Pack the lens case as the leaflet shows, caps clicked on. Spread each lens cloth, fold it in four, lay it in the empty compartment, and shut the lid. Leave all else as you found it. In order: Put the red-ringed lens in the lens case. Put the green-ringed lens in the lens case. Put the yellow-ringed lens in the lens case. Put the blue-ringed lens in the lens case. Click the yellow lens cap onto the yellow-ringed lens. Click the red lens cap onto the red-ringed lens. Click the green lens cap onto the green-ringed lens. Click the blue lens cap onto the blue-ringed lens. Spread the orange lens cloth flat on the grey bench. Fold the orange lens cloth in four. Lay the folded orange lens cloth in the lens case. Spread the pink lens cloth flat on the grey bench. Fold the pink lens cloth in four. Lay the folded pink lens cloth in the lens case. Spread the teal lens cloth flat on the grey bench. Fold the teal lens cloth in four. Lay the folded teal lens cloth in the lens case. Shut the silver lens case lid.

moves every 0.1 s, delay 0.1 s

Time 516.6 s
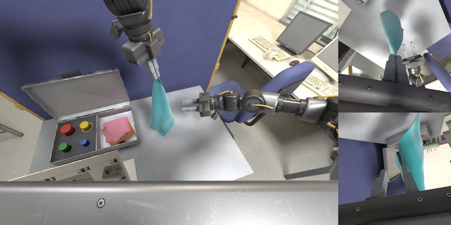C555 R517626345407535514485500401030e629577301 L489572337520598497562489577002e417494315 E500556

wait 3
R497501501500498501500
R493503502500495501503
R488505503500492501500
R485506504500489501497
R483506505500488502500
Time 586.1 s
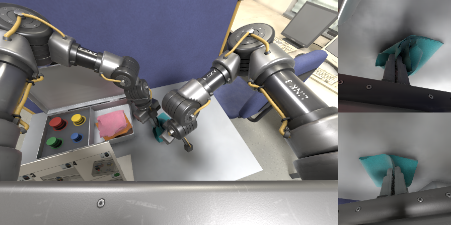C555 R498640315478593529435509424003e552547332 L483638326524595481565499576002e415537331 E500556

L499500498
hold
hold
hold
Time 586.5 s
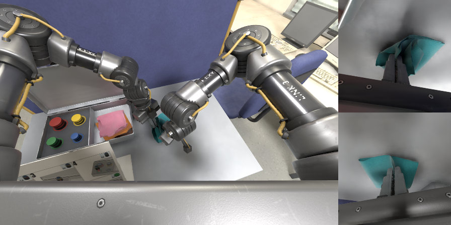C555 R497640315478593530435509424003e552548332 L482638325524595480565499576002e415537331 E500556

hold
hold
hold
hold
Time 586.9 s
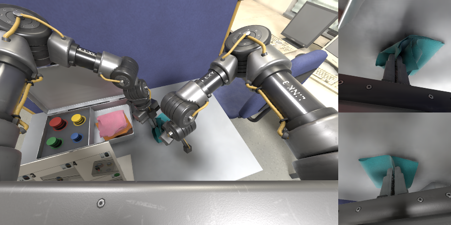C555 R497640315478593530435509424003e552548332 L482638325524595480565499576002e415537331 E500556

hold
hold
hold
R497501498496500503500 L500500500499500499500
R492502497493500506500 L500500500498500498500
